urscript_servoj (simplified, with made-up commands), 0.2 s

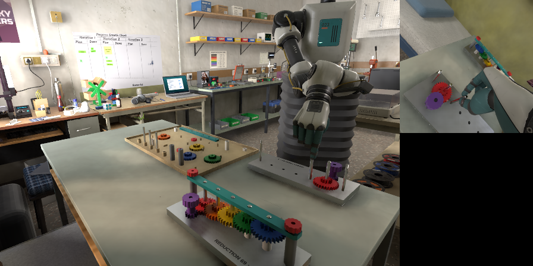R joints 35 -14 67 -31 -68 30, 632 -160 915, 3 -3 -100, 92 -39 4, 0, tips 16 38 124, 16 55 126, 6 45 64, -10 43 57, -22 41 52. Torso joints 405. Base. Camera 1259 -332 1160, -93 -19 -30, -20 98 -3
servoj([0.6171, -0.2406, 1.1735, -0.5401, -1.1897, 0.5180])
rq_move(255)
set_thumb([0.016, 0.038, 0.124])
set_index([0.016, 0.055, 0.126])
set_middle([0.006, 0.045, 0.064])
set_ring([-0.010, 0.043, 0.057])
set_little([-0.022, 0.041, 0.052])
set_torso([0.405])
set_base([0.000, 0.000, 0.0000])

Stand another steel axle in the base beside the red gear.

servoj([0.6150, -0.2380, 1.1677, -0.5392, -1.1822, 0.5213])
set_thumb([0.017, 0.046, 0.122])
set_index([0.018, 0.047, 0.123])
set_ring([-0.010, 0.043, 0.056])
